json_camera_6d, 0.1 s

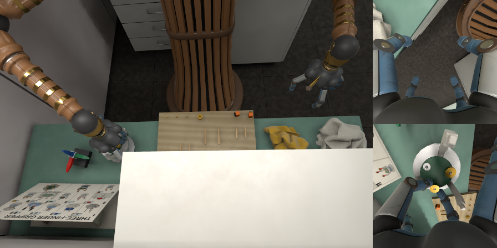R -301 88 1057, 11 34 94, 83 -54 10, 22, tips 0 -21 180, 146 0 157, 0 21 179, -141 0 162. L 559 -162 1080, 10 33 94, -99 2 10, 150, tips 0 85 179, 85 0 179, 0 -84 179, -84 0 179. Base. Camera 1125, -10 -33 -94
{"right": {"position": [-0.301, 0.088, 1.057], "rotation": [-0.541, -0.769, 0.340, 0.834, -0.543, 0.099], "gripper": 0.022, "thumb": [0.000, -0.021, 0.180], "index": [0.146, 0.000, 0.157], "middle": [0.000, 0.021, 0.179], "ring": [-0.141, 0.000, 0.162]}, "left": {"position": [0.559, -0.162, 1.080], "rotation": [-0.020, 0.943, -0.333, -0.994, 0.016, 0.104], "gripper": 0.150, "thumb": [0.000, 0.085, 0.179], "index": [0.085, 0.000, 0.179], "middle": [0.000, -0.084, 0.179], "ring": [-0.084, 0.000, 0.179]}, "base": [0.000, 0.000, 0.000]}

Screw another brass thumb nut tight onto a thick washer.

{"right": {"position": [-0.301, 0.088, 1.058], "rotation": [-0.167, -0.921, 0.351, 0.980, -0.194, -0.042], "gripper": 0.005, "thumb": [0.000, -0.012, 0.175], "index": [0.141, 0.000, 0.162], "middle": [0.000, 0.010, 0.173], "ring": [-0.142, 0.000, 0.161]}, "left": {"position": [0.559, -0.162, 1.080], "rotation": [-0.020, 0.942, -0.334, -0.994, 0.016, 0.104], "gripper": 0.150, "thumb": [0.000, 0.085, 0.179], "index": [0.084, 0.000, 0.179], "middle": [0.000, -0.085, 0.179], "ring": [-0.085, 0.000, 0.179]}, "base": [0.000, 0.000, 0.000]}
